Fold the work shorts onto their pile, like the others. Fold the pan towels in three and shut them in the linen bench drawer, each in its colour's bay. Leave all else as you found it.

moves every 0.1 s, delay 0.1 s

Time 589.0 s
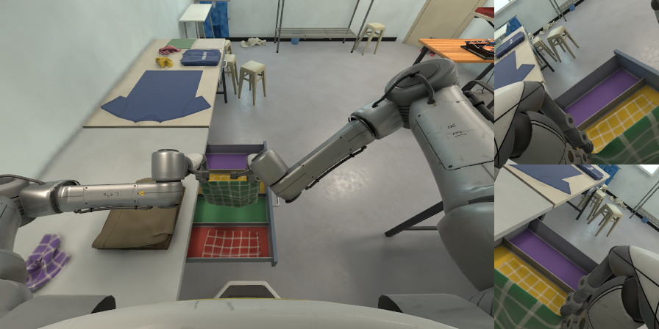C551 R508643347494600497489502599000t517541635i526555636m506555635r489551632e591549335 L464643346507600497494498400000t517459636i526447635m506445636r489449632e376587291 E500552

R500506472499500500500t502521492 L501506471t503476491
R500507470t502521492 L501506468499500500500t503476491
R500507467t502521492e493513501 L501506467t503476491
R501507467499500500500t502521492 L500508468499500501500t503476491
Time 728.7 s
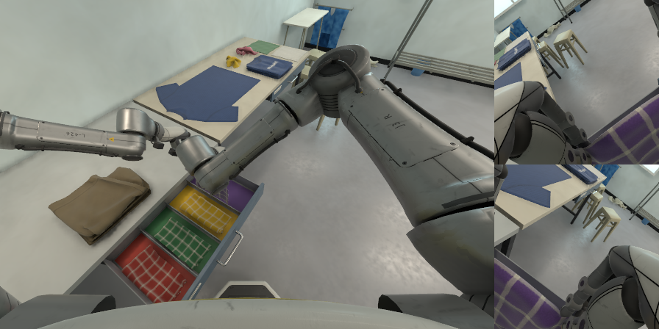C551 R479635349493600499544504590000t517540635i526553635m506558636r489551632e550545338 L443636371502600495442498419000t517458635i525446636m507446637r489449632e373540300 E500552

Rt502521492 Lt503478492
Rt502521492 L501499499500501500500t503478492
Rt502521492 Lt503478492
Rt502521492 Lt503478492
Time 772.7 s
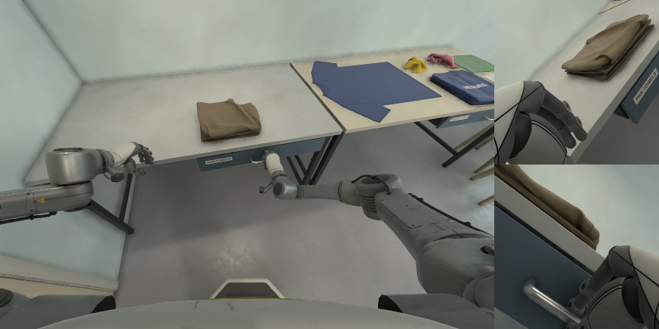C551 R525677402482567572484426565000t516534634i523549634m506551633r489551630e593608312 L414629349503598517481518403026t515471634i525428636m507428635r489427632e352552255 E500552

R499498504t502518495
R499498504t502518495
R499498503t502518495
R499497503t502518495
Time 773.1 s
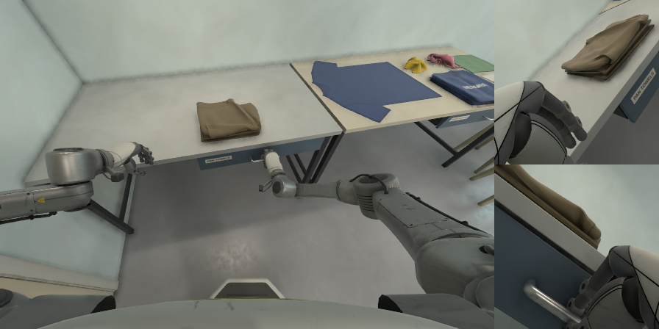C551 R524677404482567572484426565000t516534634i523549634m506551633r489551630e592608312 L414629349503598517481518403026t515471634i525428636m507428635r489427632e352552255 E500552

R499497504t502518494i499497498
R499497505t502519494i500498499e493497505
R500497505t502519494i500500499
Rt502519495
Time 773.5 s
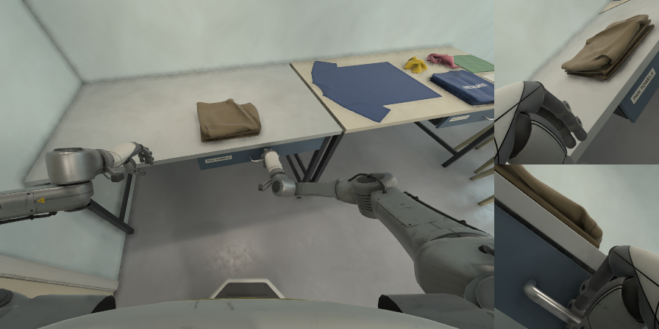C551 R524677405482567572484426565000t516533634i523546632m506551633r489551630e590608313 L414629349503598517481518403026t515471634i525428636m507428635r489427632e352552255 E500552

R501498498t502519494i500502500
R501497498t501519494
Rt501518495
Rt501518495i500500499
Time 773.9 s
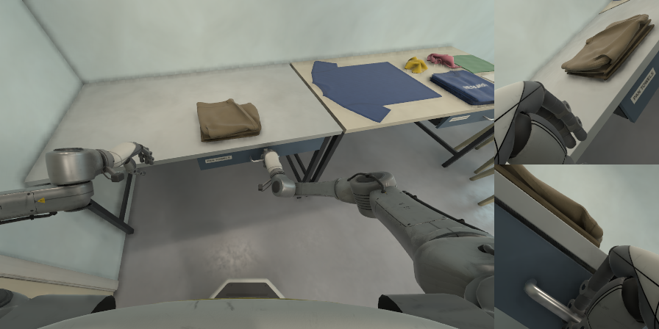C551 R524678405482567572484426565000t516535634i523547633m506551633r489551630e590608313 L414629349503598517481517403026t515471634i525428636m507428635r489427632e352552254 E500552

Rt501518495
Rt501518494
R500496499t501512497i500501501
R501496498t500503499i500500501
R501496497t500499500
R501496496i500501500m500501500r500501500
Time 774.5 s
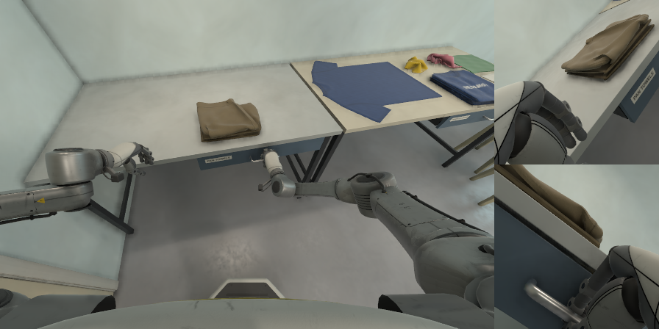C551 R524677404482567573484425565001t515532634i523547633m506551633r489551630e591608313 L414629349503598517481517403026t515471634i525428636m507428635r489427632e352552254 E500552

R501498495t500501500m500502500r500502500
Rt500501499
Rt500499499i500505501m500504500r500504500
Rt499495499i501514502m500512501r500511501
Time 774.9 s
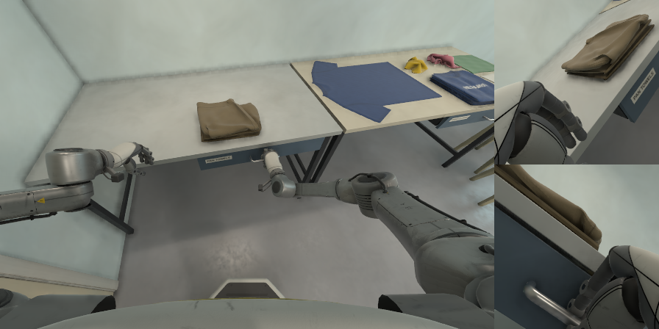C551 R524677404482567573484425565004t515530634i523547633m506553633r489553630e591608313 L415629349503598517481518403026t515471634i525428636m507428635r489427632e352552254 E500552

Rt499491500i501525501m500516502r500516501
Rt498490500i501525500m500517502r500519501
R501499499t499494500i501517500m500514502
Rt500498500i501507501m501514502r500508500
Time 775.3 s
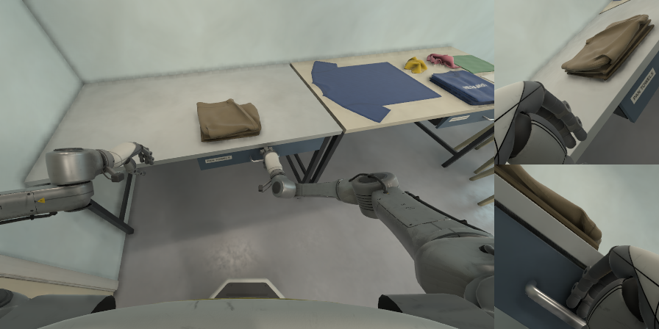C551 R524677403482567572484426565032t514521634i524572634m506566633r489572631e592608313 L415629349503598517481518403026t515471634i525428636m507428635r489427632e352552255 E500552

R501498500t500501500i501503501m501514502r500503500
R501495499t500503500i501503501m501515503
R502492496m500514503
R503490492t500503500m500513503
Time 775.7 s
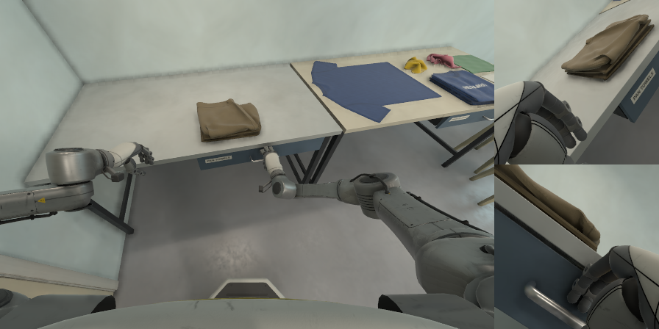C551 R525676402482567572484425565038t514522634i525576635m507576635r489576631e594607312 L414629349503598517481518403026t515471634i525428636m507428635r489427632e352552255 E500552

R504487489t500503500i500499500m500510502
R504484486i500499500m500506501
R505483484m500502501
R504484483m500496500
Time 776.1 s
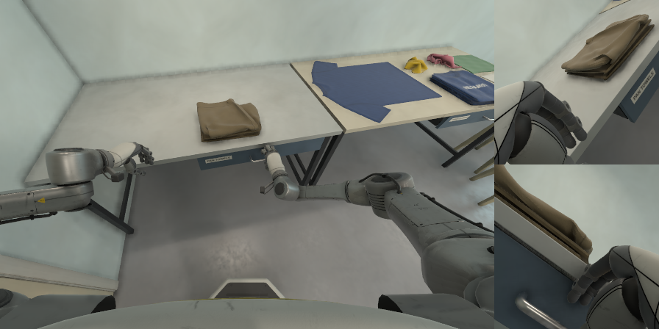C551 R526671397483567572484426565039t514525634i525576635m507585637r489576631e599605311 L415629349503598517481518403026t515471634i525428636m507428635r489427632e352552255 E500552

R504484483m500492499
R505484482m500493499e516491498
R506484482499500500500
R506485482498500500500
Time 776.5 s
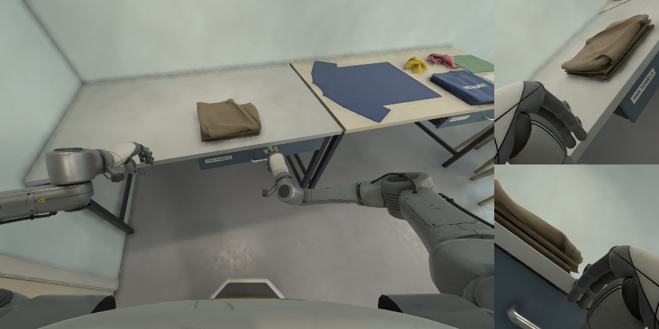C551 R528664390483567572484426565035t514525634i525576635m507577636r489576631e607602310 L414629349503598517481518403026t515471634i525428636m507428635r489427632e352552255 E500552

R506485482497501500500
R506485483497501500500
R506485484498501499500
R506485483498501499500e513490497
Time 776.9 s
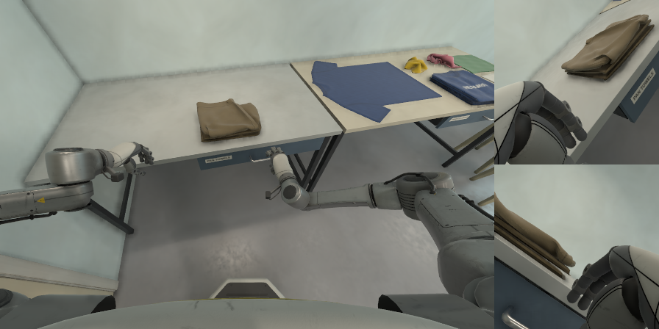C551 R530658383484570569484429569035t514525634i525576635m507577636r489576631e614599308 L414629349503598517481518403026t515471634i525428636m507428635r489427632e352552255 E500552

R507485483497501500500
R506484483497501500500
R506485482
R507485482498500499500
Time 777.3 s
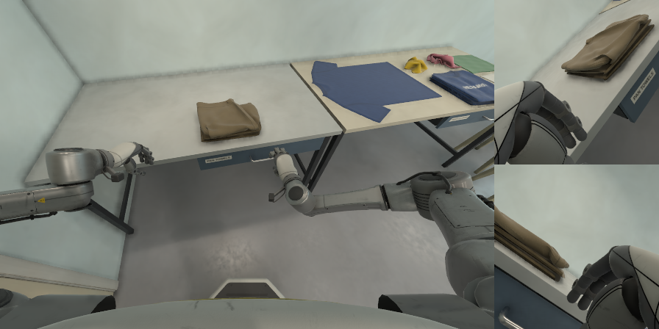C551 R533652375486573566485432572035t514525634i525576635m507577636r489576631e620595306 L414629349503598517481518403026t515471634i525428636m507428635r489427632e352552255 E500552

R507486482497501500500e511491496
R507487482497501500500e510490497
R507487482497501499500
R508487482497501499500
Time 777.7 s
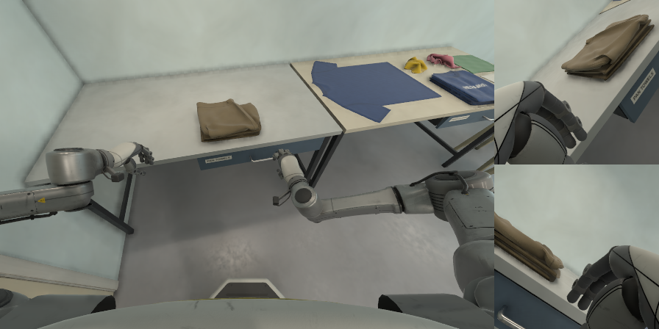C551 R536646367487577563485436575035t514525634i525576635m507577636r489576631e626591303 L414629349503598517481518403026t515471634i525428636m507428635r489427632e352552255 E500552

R508487482497501500500
R509487481498501500500
R510487481498501499500e511490495
R510487481497501499500
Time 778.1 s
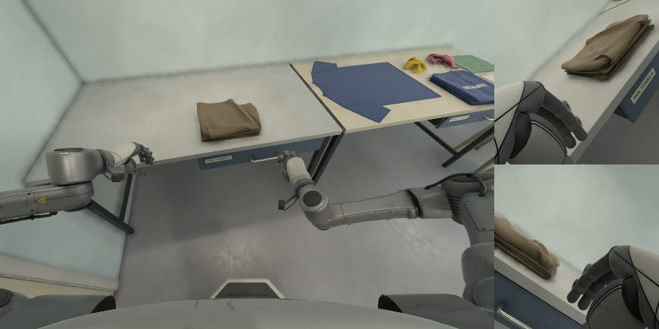C551 R539641360488579560486438577035t514525634i525576635m507577636r489576631e630589300 L414629349503598517481518403026t515471634i525428636m507428635r489427632e352552255 E500552

R509488482497501499500
R508489484498501500500
R508491486498500500500
R506494489498500500500
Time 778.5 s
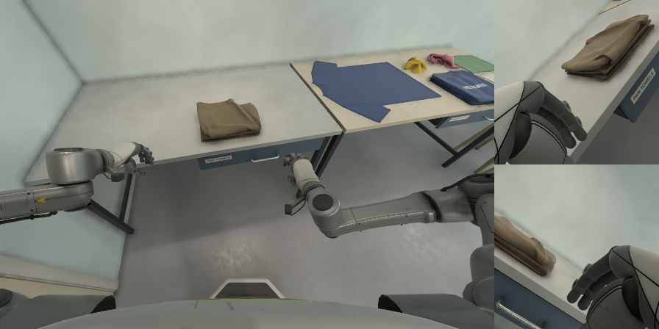C551 R543636352490581557486442580035t514525634i525576635m507577636r489576631e636584297 L414629349503598517481518403026t515471634i525428636m507428635r489427632e352552255 E500552

R504496493
R502497496
hold
hold
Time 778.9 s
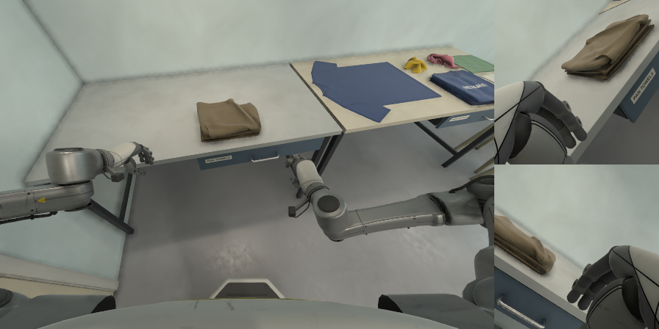C551 R544635350490582556486443581035t514525634i525576635m507577636r489576631e637583296 L414629349503598517481518403026t515471634i525428636m507428635r489427632e352552255 E500552

Rt500499500i500502500m500501499r500502500 Lt500501500i500499500m500499500r500499500
Rt499496500i500505500m500504499r500505500 Lt499505500i500496500m500496500r500496500
Rt499492500i500508500m500508500r500508500 Lt499508500i500492500m500492500r500492500
Rt498490500i500510500m500510500r500510500 Lt498510500i500490500m500490500r500490499
Rt498489500i500511500m500511500r500511500 Lt498510500i500489500m500489500r500489499
Rt498489500i500511500m500511500r500511500 Lt498511500i500489500m500489500r500489500
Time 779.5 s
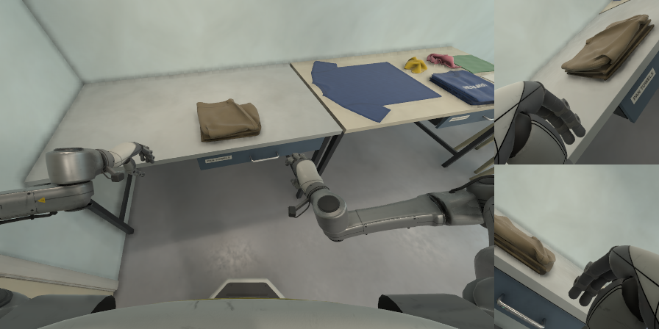C551 R544635350490582556486443581050t513518634i525584636m507584635r489585631e637583296 L414629349503598517481518403041t514478634i525420636m507420635r489420632e352552255 E500552

Rt498489500i500511500m500511500r500511500 Lt498511500i500489500m500489500r500489500
Rt498489500i500511500m500511500r500511500 Lt498511500i500489500m500489500r500489500
Rt498489500i500511500m500510500r500510500 Lt498511500i500489500m500489500r500489500
Rt498489500i500509500m500510500r500510500 Lt498511500i500490500m500489500r500489500
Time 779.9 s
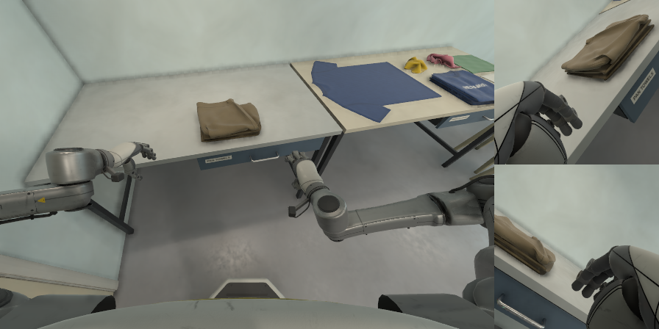C551 R544635351490582556486443581078t511504634i525598636m507598635r488599631e637583296 L414629349503598517481518403069t512491634i525406636m507406635r489406631e352552255 E500552

Rt498490499i500510499m500511500r500508500 Lt498511499i500490499m500490500r500490500
Rt499493499r500507500 Lt498510499i500493500m500490500r500491500
Rr500505500 Lt499508499i500492500m500492500r500492500
hold
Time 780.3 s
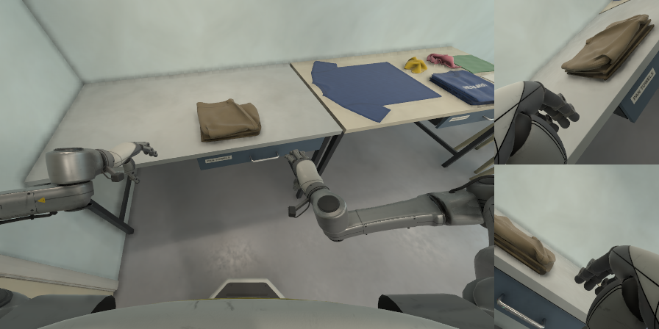C551 R544635351490582556486443581104t509491633i525611635m507612635r488610631e637583296 L414629349503598517481518403097t509506634i525393635m507392635r489392631e352552255 E500552

Li500497500
hold
hold
hold
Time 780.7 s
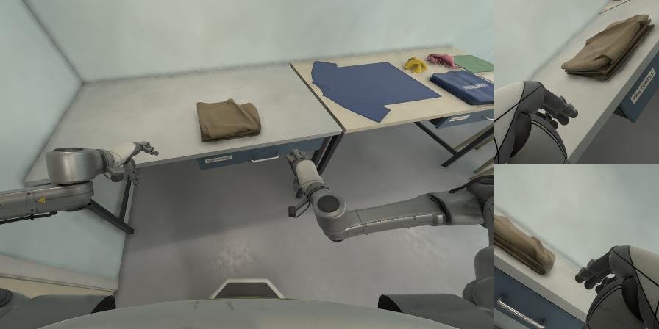C551 R544635351490582556486443581104t509490633i525612635m507613635r488613631e637583296 L414629349503598517481518403104t509510633i525388635m507388635r489387631e352552255 E500552

hold
hold
hold
hold
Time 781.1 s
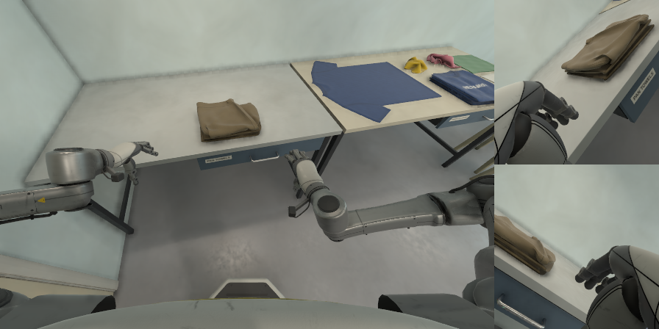C551 R544635351490582556486443581104t509490633i525612635m507613635r488613631e637583296 L414629349503598517481518403104t509510633i525390636m507388635r489387631e352552255 E500552

hold
hold
hold
hold
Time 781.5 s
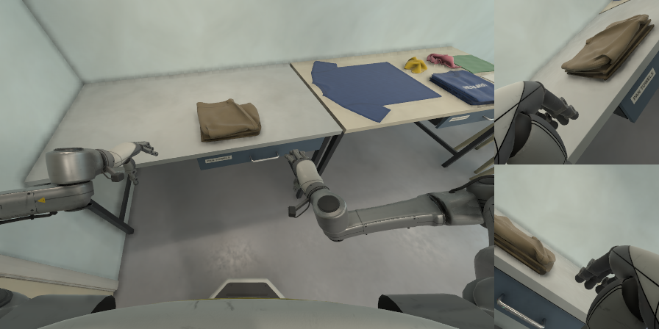C551 R544635351490582556486443581104t509490633i525612635m507613635r488613631e637583296 L414629349503598517481518403104t509510633i525390636m507388635r489387631e352552255 E500552

done
